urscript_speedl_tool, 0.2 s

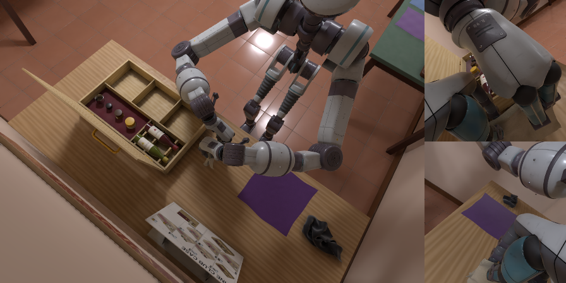R 142 1205 535, 0 100 1, 80 1 -60, 0, tips 22 46 154, 29 66 155, 6 62 156. L 84 1207 465, 0 100 0, 80 0 -60, 0, tips 22 -45 153, 30 -65 154, 6 -62 155. Base. Camera 2197, 7 91 40, 100 -8 0

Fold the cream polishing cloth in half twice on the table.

speedl(in_tool([0.016, -0.022, 0.061, -0.04, -0.05, 0.00]), a=5) # right
rq_move(255) # right
set_thumb([0.000, 0.000, 0.000]) # right
set_index([0.000, 0.000, 0.000]) # right
set_middle([0.000, 0.000, 0.000]) # right
speedl(in_tool([0.012, -0.025, 0.056, 0.00, 0.00, 0.00]), a=5) # left
rq_move(255) # left
set_thumb([0.000, 0.000, 0.000]) # left
set_index([0.000, 0.000, 0.000]) # left
set_middle([0.000, 0.000, 0.000]) # left
set_base([0.000, 0.000, 0.00])
